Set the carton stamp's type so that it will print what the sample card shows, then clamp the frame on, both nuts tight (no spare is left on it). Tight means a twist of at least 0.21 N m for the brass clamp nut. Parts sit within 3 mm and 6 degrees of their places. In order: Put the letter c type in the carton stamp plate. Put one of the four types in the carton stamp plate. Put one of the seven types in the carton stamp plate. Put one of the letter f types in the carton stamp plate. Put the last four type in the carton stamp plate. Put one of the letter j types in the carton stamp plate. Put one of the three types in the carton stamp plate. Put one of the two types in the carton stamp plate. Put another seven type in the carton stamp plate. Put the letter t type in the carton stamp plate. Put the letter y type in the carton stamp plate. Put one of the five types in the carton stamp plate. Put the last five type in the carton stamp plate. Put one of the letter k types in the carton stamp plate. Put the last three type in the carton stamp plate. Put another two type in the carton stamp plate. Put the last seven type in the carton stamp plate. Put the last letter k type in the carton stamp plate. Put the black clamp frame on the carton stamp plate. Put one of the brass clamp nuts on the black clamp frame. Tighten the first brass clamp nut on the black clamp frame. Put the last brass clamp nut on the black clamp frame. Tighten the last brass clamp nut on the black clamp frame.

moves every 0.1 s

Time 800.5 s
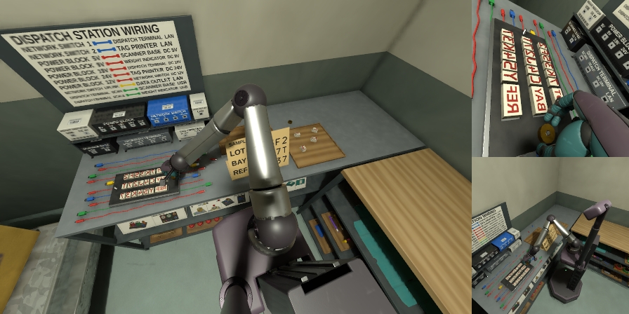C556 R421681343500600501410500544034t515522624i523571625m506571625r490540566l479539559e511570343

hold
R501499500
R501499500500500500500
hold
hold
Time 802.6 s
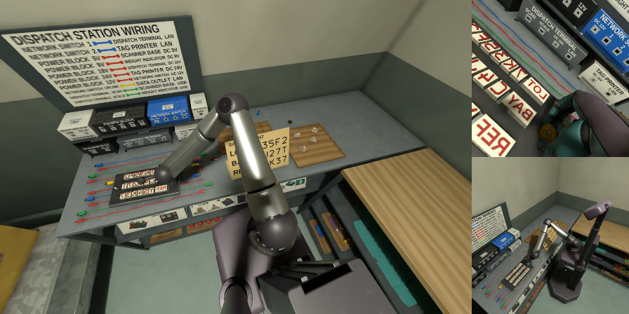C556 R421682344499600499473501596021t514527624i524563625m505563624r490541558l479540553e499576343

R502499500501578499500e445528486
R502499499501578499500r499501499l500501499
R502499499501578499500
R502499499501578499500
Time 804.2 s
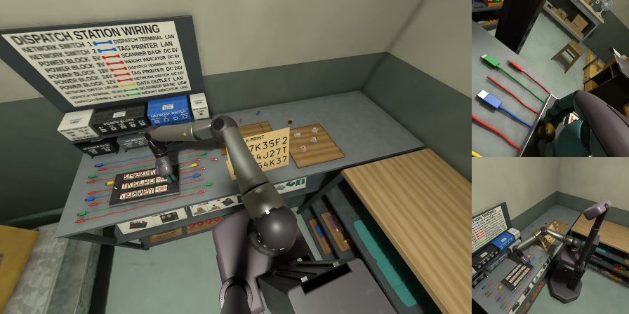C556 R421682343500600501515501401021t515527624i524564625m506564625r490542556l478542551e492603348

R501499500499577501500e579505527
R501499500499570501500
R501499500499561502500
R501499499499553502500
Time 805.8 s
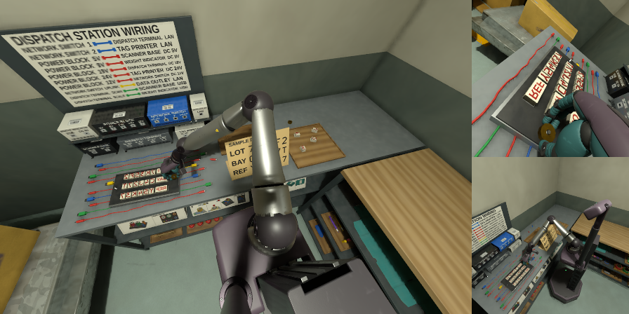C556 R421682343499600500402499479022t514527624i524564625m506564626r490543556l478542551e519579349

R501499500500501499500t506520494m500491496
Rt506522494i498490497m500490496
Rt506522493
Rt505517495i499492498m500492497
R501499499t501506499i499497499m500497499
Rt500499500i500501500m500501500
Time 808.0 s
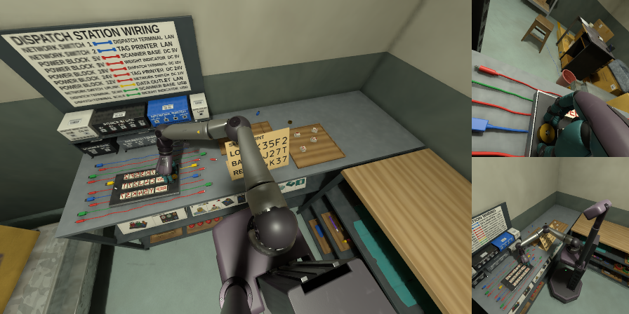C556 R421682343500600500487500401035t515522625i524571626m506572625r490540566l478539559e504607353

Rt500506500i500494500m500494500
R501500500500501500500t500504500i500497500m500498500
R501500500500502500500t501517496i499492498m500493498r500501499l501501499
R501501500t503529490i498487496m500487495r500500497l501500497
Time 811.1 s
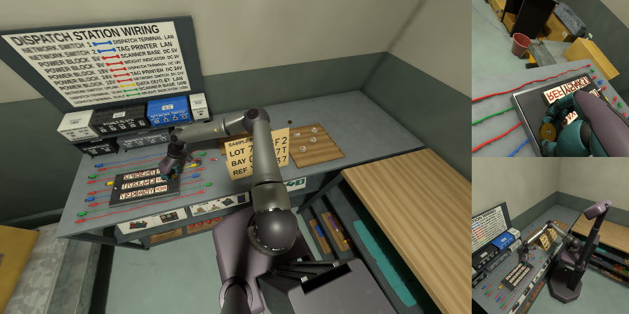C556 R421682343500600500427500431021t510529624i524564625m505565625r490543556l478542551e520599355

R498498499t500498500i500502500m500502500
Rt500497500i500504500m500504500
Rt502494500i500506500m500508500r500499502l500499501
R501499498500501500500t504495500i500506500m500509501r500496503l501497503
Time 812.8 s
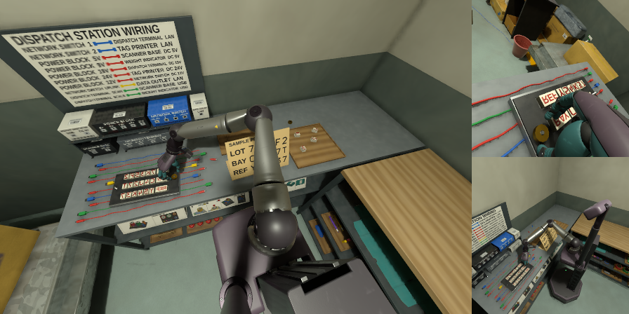C556 R423676344500600500430500429045t514520624i523574625m506586627r490540566l479539559e522596355

R549490531500472500500m500489499
R564495540500464500500m500489499
R575498546500458500500
R581499549500454500500
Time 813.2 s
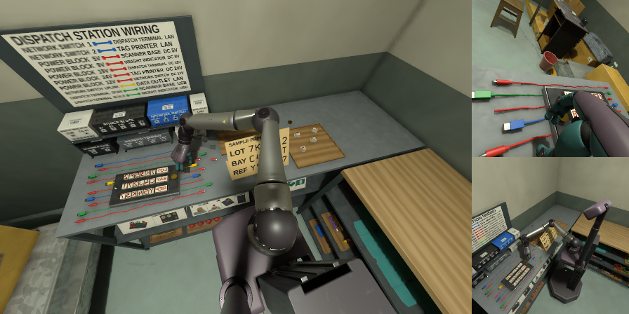C556 R441674356499600501460500408040t514520624i523574625m506574626r490540566l479539559e529600355

R583499550499453499500
R584498550499452499500
R584497550499453499500
R584497551500453499500
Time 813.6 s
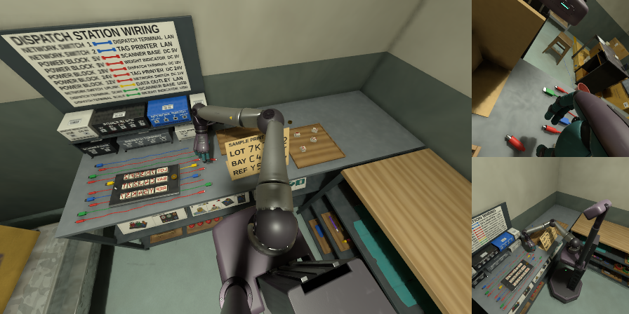C556 R466674371499600500509500400040t515520624i523574625m506574626r490540566l479539559e534601355

R584497551500453499500e507485497
R584498551500452498500e503473494
R585498551500452498500e500464492
R585498551500452498500e505466491
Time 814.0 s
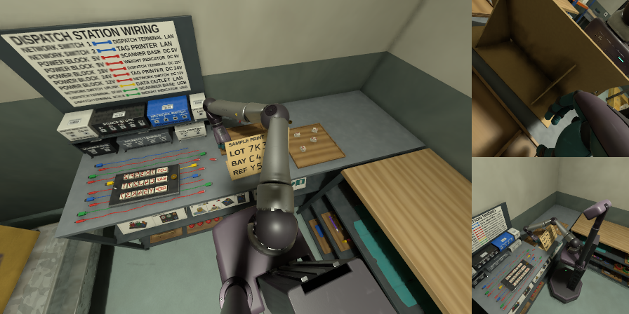C556 R488674384499600500550501413040t514520624i523574625m506574626r490540566l479539559e536595354

R585497552500453499500e513473491
R584497553500453499500
R584498552501452499500
R584499552501452499500
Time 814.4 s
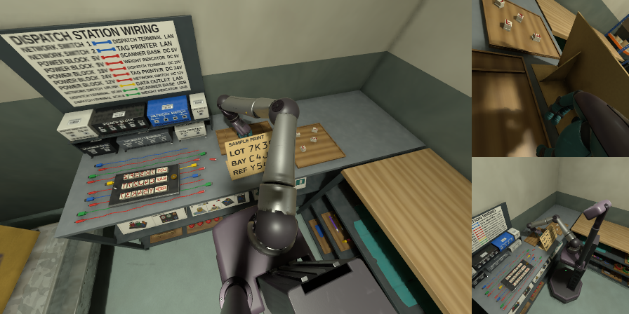C556 R516673402499600500588501452040t514520624i523574625m506574626r490540566l479539559e542587351

R584500551501452498500
R583500552501452498500
R583500552501452499500
R583500553501452499500
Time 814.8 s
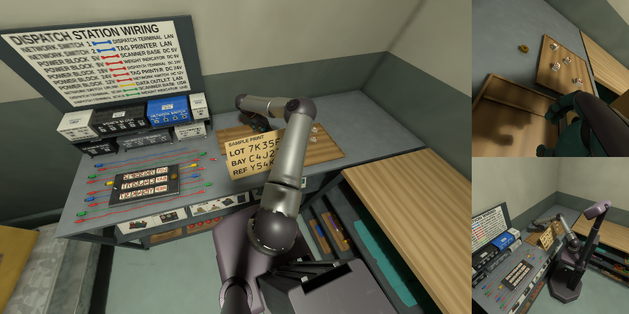C556 R541674418499600499600501500040t515520624i523574625m506574626r490540566l479539559e553584347

R584499552501452499500
R584498552502452499500
R585498551502452499500
R584498550502452499500
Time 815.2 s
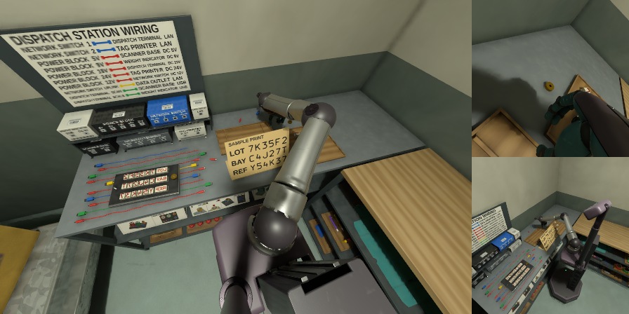C556 R567674433499600499588501548040t515520624i523574625m506574626r490540566l479539559e566585341

R581498548502453499500
R576500546502456500500
R566507539502462499500
R554517531503470499500
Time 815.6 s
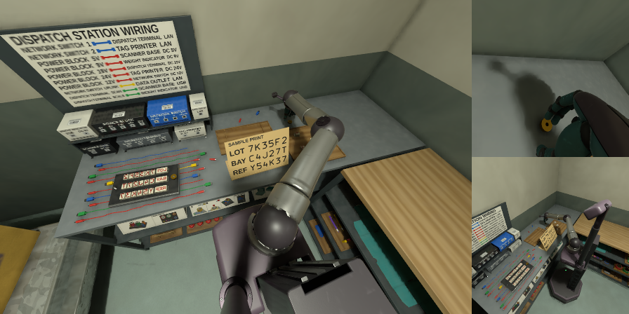C556 R588675447499600498559502581040t514520624i523574625m506574626r490540566l479539559e577596338

R537522519503480499500
R522521510
R510514503
hold
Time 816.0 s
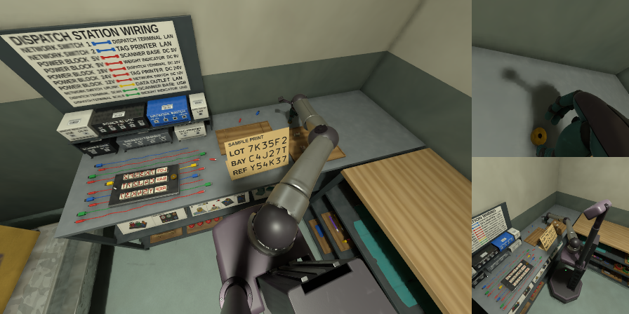C556 R596681450500600500547500588040t515520624i523574625m506574626r490540566l479539559e579607339

R501503499
hold
hold
hold
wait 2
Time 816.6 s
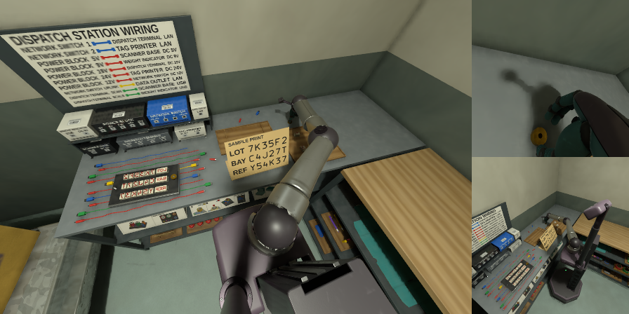C556 R596682450500600500547500588040t515520624i523574625m506574626r490540566l479539559e579608339

hold
R498498498
R497498498
hold
hold
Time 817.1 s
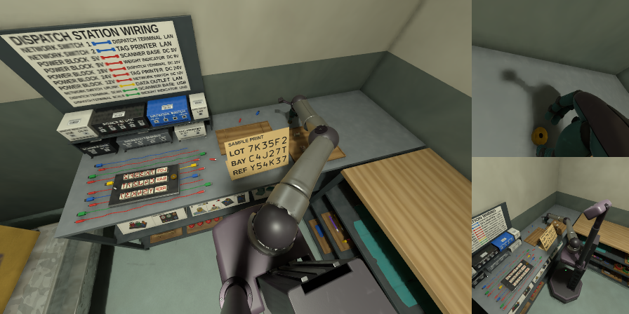C556 R596682450500600500547500588040t515520624i523574625m506574626r490540566l479539559e579607338

hold
R500506499500498500500
R500512498500496500500
R501517498
R501516498
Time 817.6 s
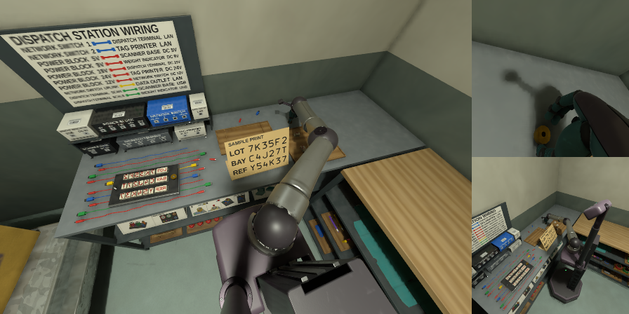C556 R596685450500600500545500589040t515520624i523574625m506574626r490540566l479539559e579609338

R501513498500499500500
R499510498
hold
R499502499
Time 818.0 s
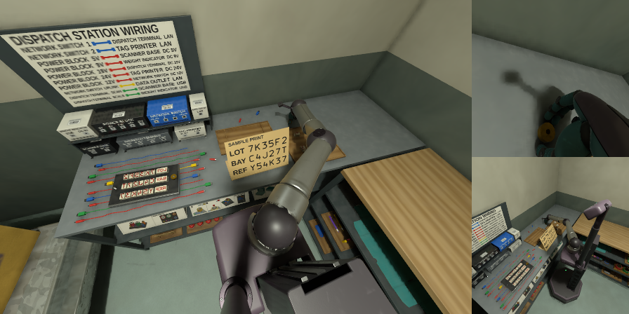C556 R596688450500600500544500590040t515520624i523574625m506574626r490540566l479539559e579612339

hold
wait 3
Rt500504501i500495501m500494500
R499500499t500510500i500489500m500489500
R499501498t500511500i500489500
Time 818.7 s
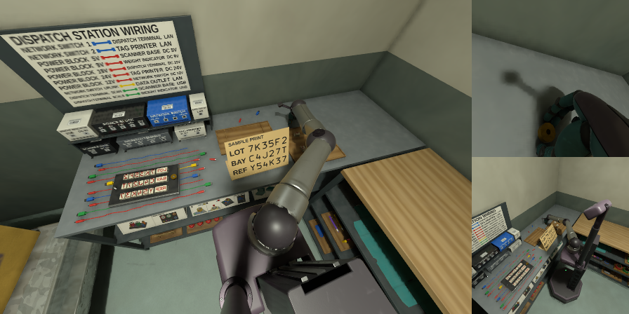C556 R596688450500600500544500590031t514522625i523569626m506568626r490540566l479539559e579612339

Rt501506499i500497499m500498499
Rt501511497i500497499m500496498r500500497l500501498
Rt502515496i499495498m500494497l501500497
Rr500500497l501500497
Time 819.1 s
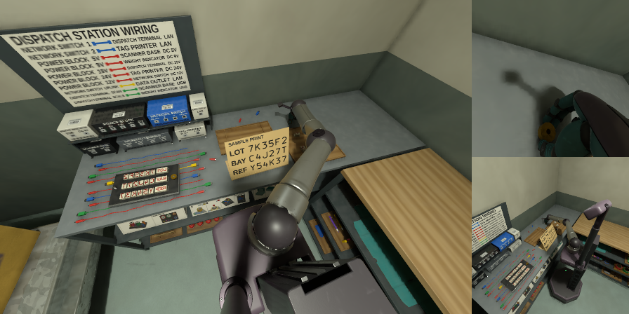C556 R596689450500600500544500590023t515527624i524566625m506565625r490540564l479539558e579612339

R499500499i499493499m500493498r500500497l501500497
R499493498r500500497
R499485498i499493498r500500497l500500498
R499471499r500500497l500500498
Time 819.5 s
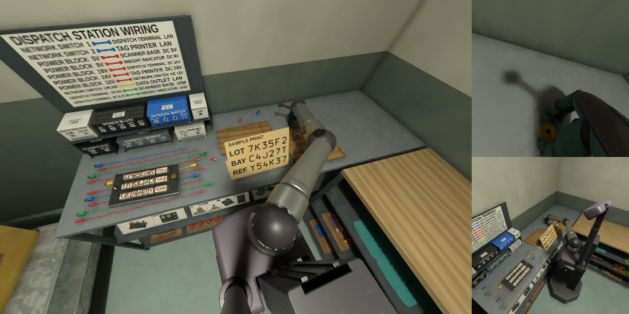C556 R596688450500600500544500590022t515527624i524565625m507565625r490540560l479539554e579611338

R500459499
R500458499
R499464499r500501498l500501499
R499477499
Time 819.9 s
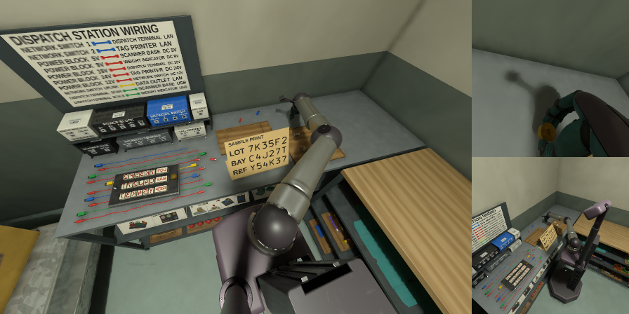C556 R596677450500600500544500590022t515527624i523565625m507565625r491540558l479539553e580605337

R499487499
Rr499501499l500501499
hold
hold
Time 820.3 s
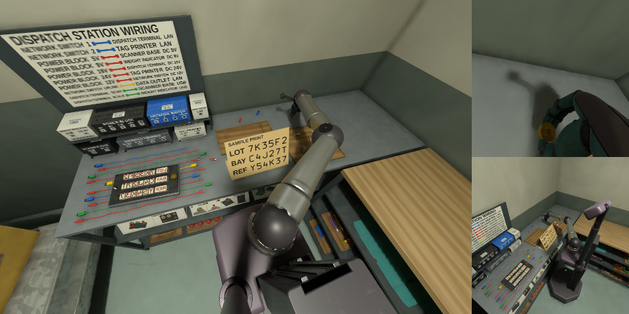C556 R596674450500600500544500590022t515527624i523565625m507565625r490541556l478541551e581603337

Rt501513497r500502499l500501499
B500501500
B500506500
B500515500
B500526500
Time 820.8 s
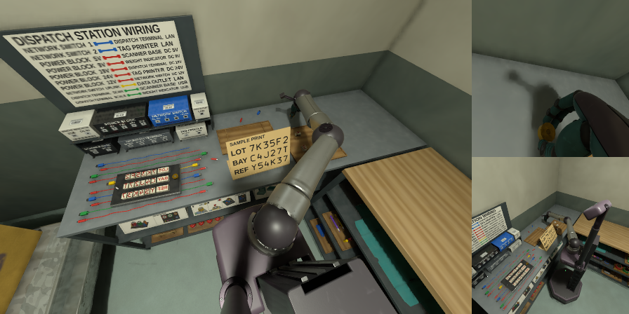C556 R595674450500600500544500590023t515527624i523565625m507565625r490543556l478542551e581603337

B500538500
B501547500
B501555501
B501561501
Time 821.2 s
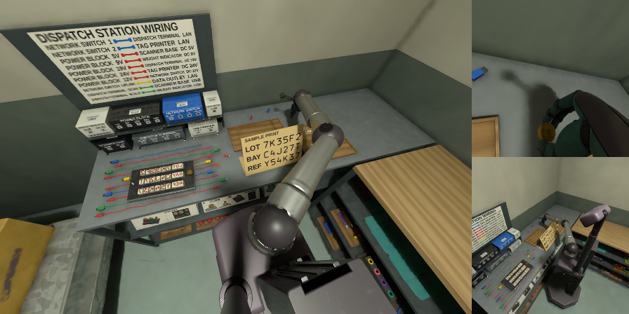C556 R595674450500600500544500590023t515527624i523565625m507565625r490543556l478542551e580603337

B500566500
B500569500
R500498498 B500570500
B501569501
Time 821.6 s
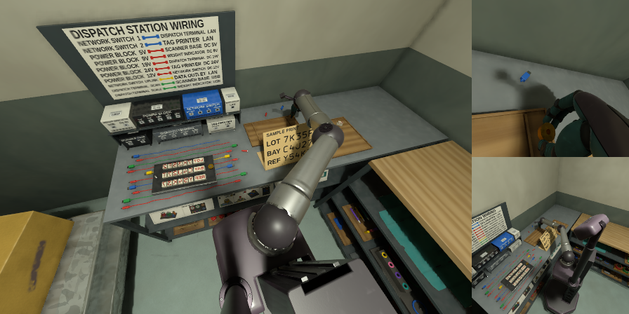C556 R596674450500600500544500590023t515527624i523565625m507565625r490543556l478542551e581603337

B501566500
B501562500
B500555500
B500547501
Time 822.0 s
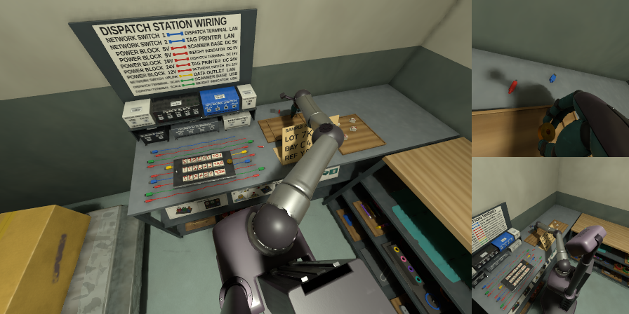C556 R596673450500600500544500590023t515527624i523565625m507565625r490543556l478542551e584603338

B500538501
B501528500
B501517500
hold
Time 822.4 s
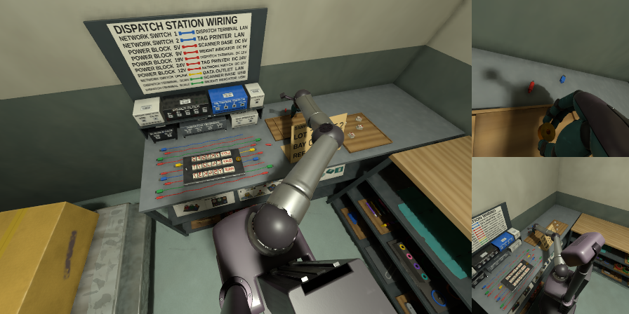C556 R596673450500600500544500590023t515527624i523565625m507565625r490543556l478542551e582603337

hold
hold
hold
hold
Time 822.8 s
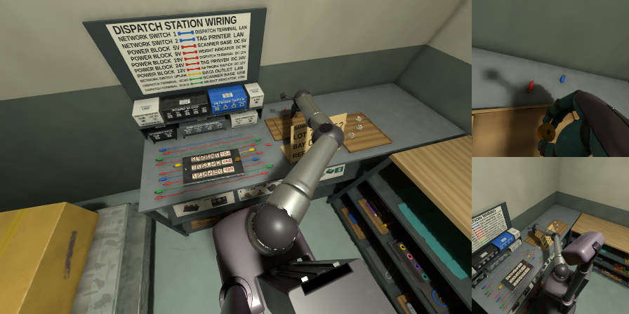C556 R596674450500600500544500590023t515527624i523565625m507565625r490543556l478542551e581603337

R492499495500498500500
R483499490500495500500
R466499479500490500500
R450498469500485500500
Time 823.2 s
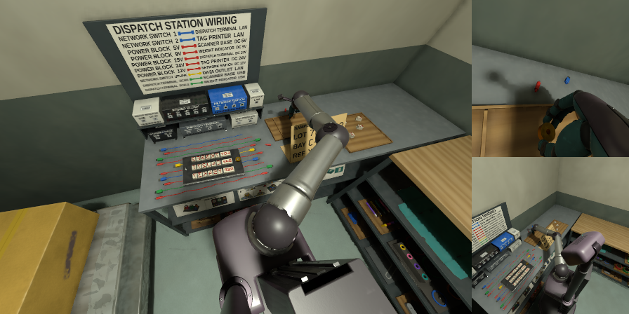C556 R590674447500600500539500592022t515527624i523565625m507565625r490543556l478542551e582601335

R434498459500480500500
R424498453500477500500
R418499448500475500500
R415500446500474500500
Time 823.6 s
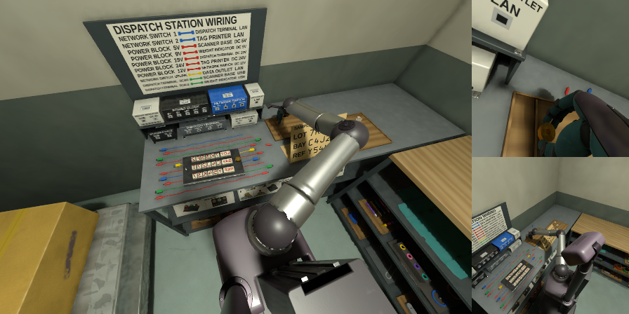C556 R568673434501600500516499599022t515527624i523565625m507565625r490543556l478542551e587590327

R414500446499474501500t500514497i499494499
R413499446499474501500
R413498447499474501500e497483494
R413498447500474500500e494486498
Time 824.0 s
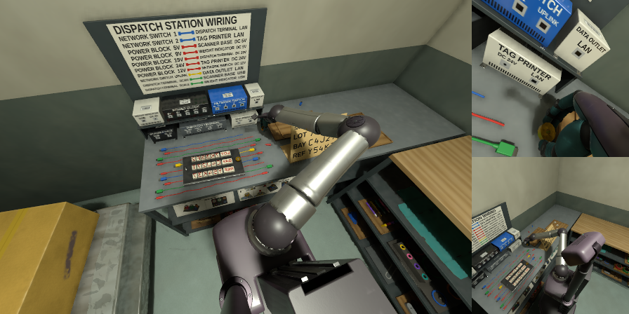C556 R542673419500600500489500599022t514528625i523565625m507565625r490543556l478542551e588582323

R413499447500474500500e492489502
R413500447500474500500e488491507
R413499447500474501500e485493511
R414499448499474501500e482495515
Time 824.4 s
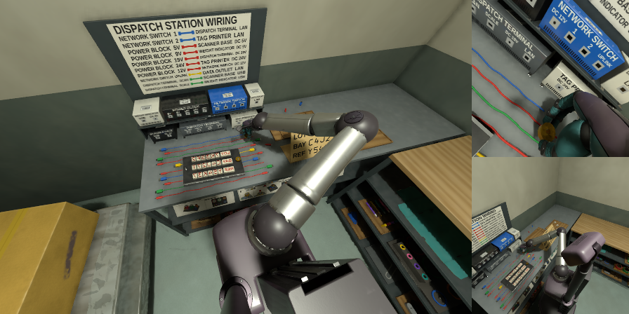C556 R515673403501600501463500593022t514528625i523565626m507565625r490543556l478542551e585579325

R415499448499474500500e479498519
R415500447499474500500e475501523
R415500446500474500500e471503525
R415499446500474501500e466504527
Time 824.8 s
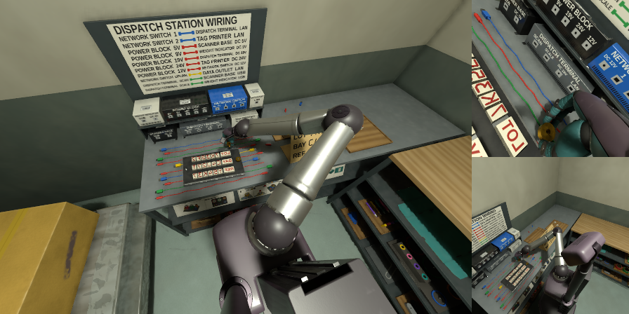C556 R489674388501600500439500579022t514528625i523565626m507565625r490543556l478542551e578579331

R415498447500474501500e461505529
R415498447500474500500e456505530
R415499449500474500500e449508531
R415499449500474500500e444509530
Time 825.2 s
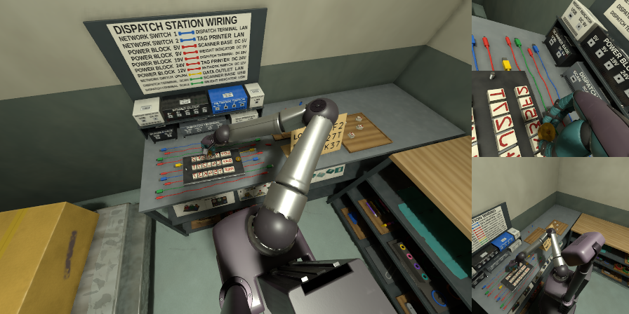C556 R463673373501600500420500560022t514528625i523565626m507565625r490543556l478542551e565580340

R416500449500475501500e440513529
R419501450500476501500t502513496i499494498e439514526
R432504457500480501500e445513520
R447506466500484500500e455513515
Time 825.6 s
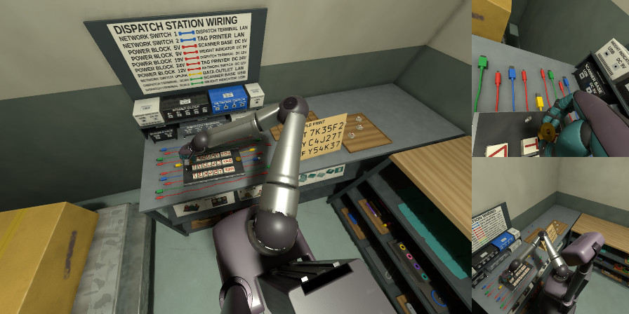C556 R439674359500600500408500538022t515528624i523565625m507565625r490543556l478542551e547583349

R468506478500490500500
R483505488
R494503495
hold
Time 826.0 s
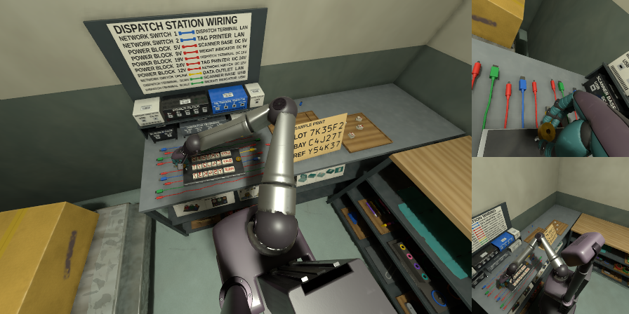C556 R433676355501600500405501532022t515528624i524565625m507565625r490543556l478542551e540586351

hold
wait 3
R502499499
R503499500
hold
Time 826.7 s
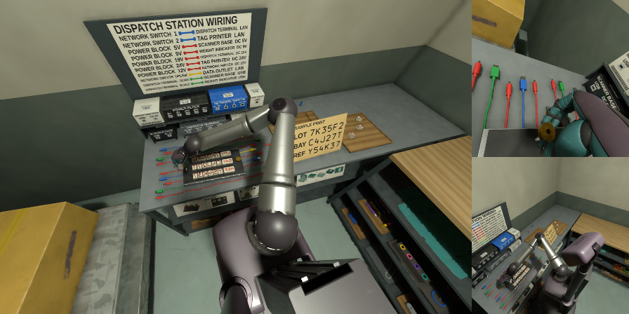C556 R433676355500600500405500532022t515528624i524565625m507565625r490543556l478542551e540586351

hold
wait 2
R503502499
R504504499
R504505499
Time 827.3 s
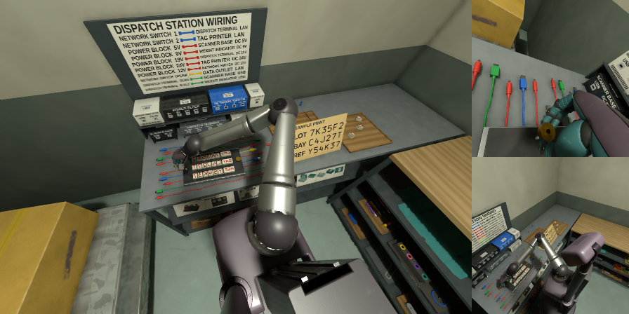C556 R433676355500600500405500532022t515528624i524565625m507565625r490543556l478542551e540586351

R503505499
R502505499
R501504500
R501504500
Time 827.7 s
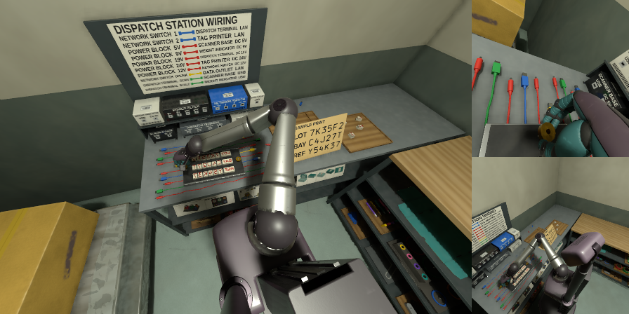C556 R434678355501600500405500532022t515528624i524565625m507565625r490543556l478542551e541587351

R501504500
Rt501515496i499493498m499493497
hold
hold
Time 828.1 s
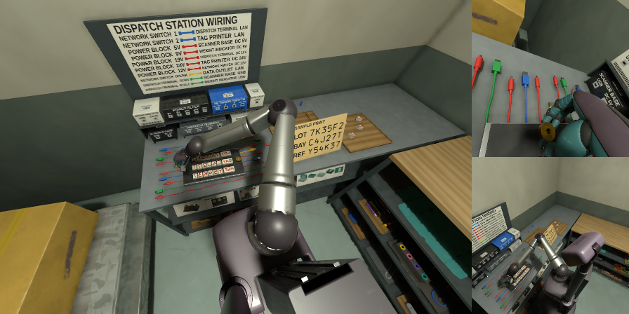C556 R434679356500600500405500532021t515529624i524565625m506564625r490543556l478542551e540588352

hold
R501501499t502520494i499489497m500490496
R501502499t502522493m500489496
R501503498i498488497
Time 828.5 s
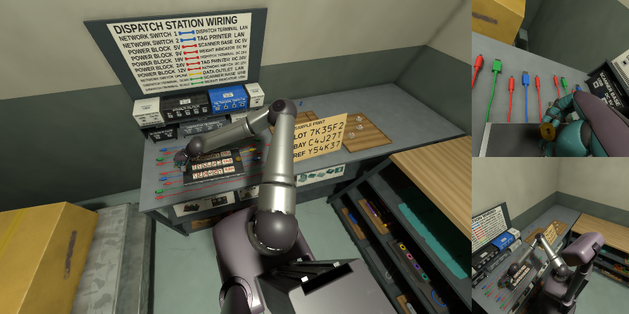C556 R434680355500600500405500532021t515529624i524565625m506564625r490543556l478542551e540588352

R501503498
R501503498
R501503499500502500500
R501502499500512500500e499508503
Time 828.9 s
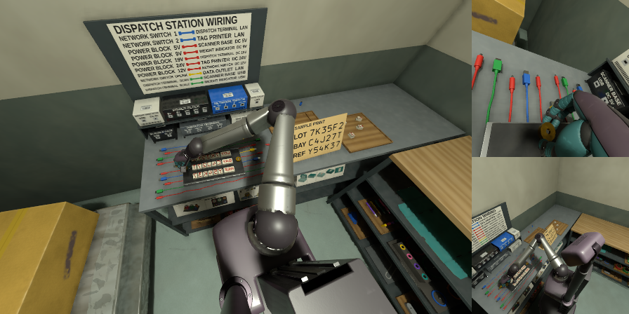C556 R434681355500600500406500533021t515529624i524565625m506564625r490543556l478542551e540589352

R501502499500525500500
R501502499500542500500e486520507
R501501499501556500500
R501501499501567501500e457522508
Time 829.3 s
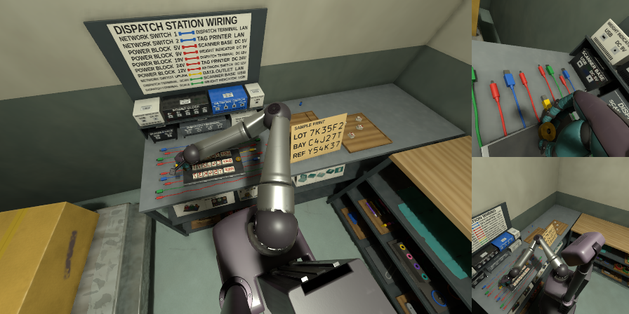C556 R434681355501600499427501569021t514529624i524565625m506564625r490543556l478542551e537593354

R500500499501573501500
R500500499501576501500e432523502
R500500499501577500500
R500500499501577499500
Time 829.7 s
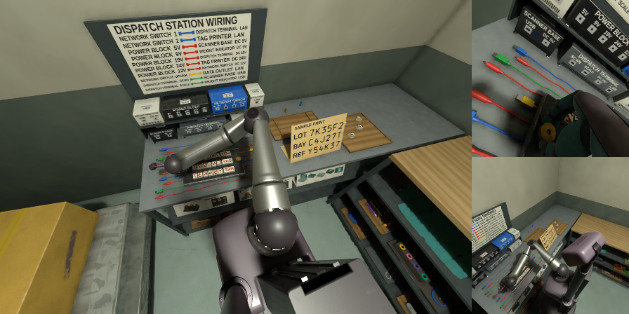C556 R434681355499600499487501599021t513528624i524564625m506564625r490543556l478542551e520599355

R501500498501577499500e428508486
R501500498501577498500t505523492e431489479
R502500498501578498500e433473472
R501500498501578499500e441473471
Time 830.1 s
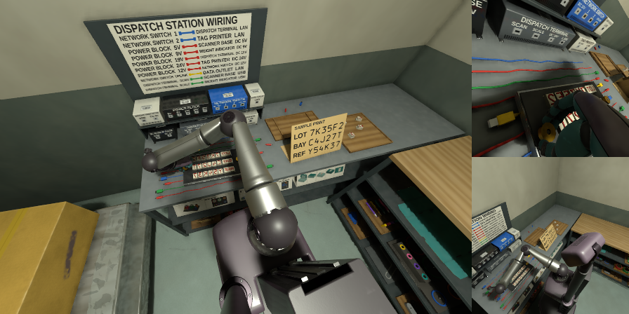C556 R434681355500600500570500572021t514528624i524564625m506564625r490543556l478542551e499598351

R501499499501578500500e452483475
R500499499501578500500e464494480
R500499500500578500500
R500500500500578500500
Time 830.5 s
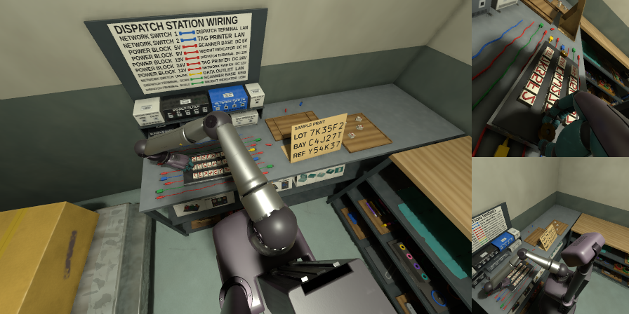C556 R434681355500600501600500498021t514528624i524564625m506564625r490543556l478542551e487594344

R501500500500578501500
R501500500500577501500
R501500500499577501500
R501500500499578501500
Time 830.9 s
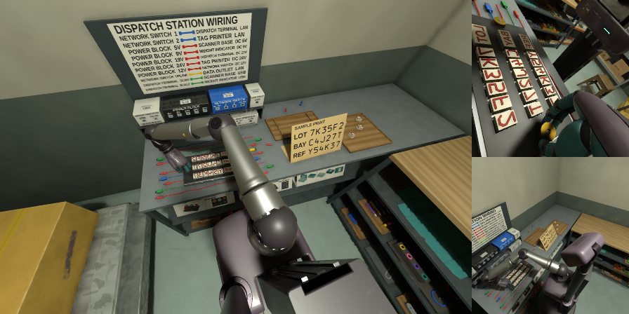C556 R434681355500600501568501427021t514528624i524564625m506564625r490543556l478542551e490599347

R501500500499578501500
R501500500499578501500e565508523
R502500500499578501500e577511522
R501500500499578501500e581510518
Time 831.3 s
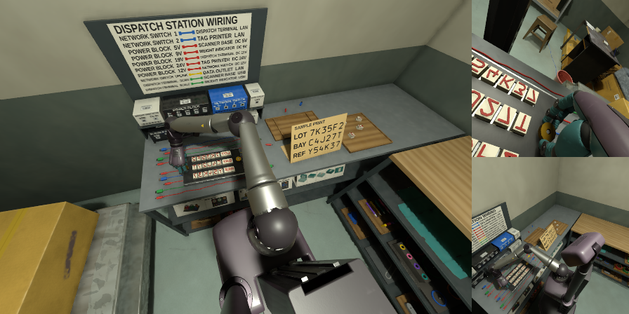C556 R434681355500600502494502400021t514528624i524564625m506564625r490543556l478542551e507601353

R501499500499578501500
R502500500499578501500e577490503
R502500500500578502500
R502500499500578502500
